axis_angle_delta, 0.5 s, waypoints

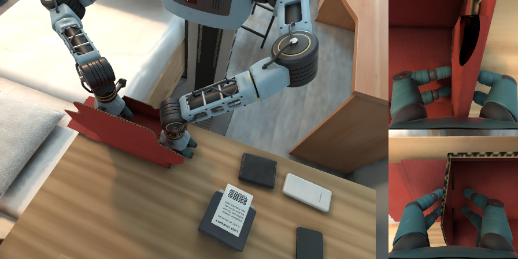R 499 -142 26, 9 0 -100, 0 100 0, 32, tips 19 -22 130, 19 26 132, -19 23 130, -19 -27 130. L 504 77 -5, 1 0 -100, -1 100 0, 8, tips 19 15 106, 19 -9 104, -19 -10 104, -19 13 104. Base. Camera 759 210 699, -44 -13 -89, -36 93 4

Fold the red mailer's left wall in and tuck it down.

right position: 0.2 0.0 -0.1; rotation: -0.27 0.96 -0.04 0.1; gripper: 2.3; thumb: 0.0 0.3 -0.1; index: 0.0 -0.9 -0.2; middle: 0.0 -0.7 -0.1; ring: 0.0 0.7 -0.1
left position: 0.0 0.1 -0.3; rotation: -0.61 0.71 -0.36 0.6; gripper: 0.3; thumb: 0.0 -0.3 0.0; index: 0.0 0.0 0.2; middle: 0.0 0.1 0.2; ring: 0.0 -0.3 0.2
base: 0.0 0.0 -0.1
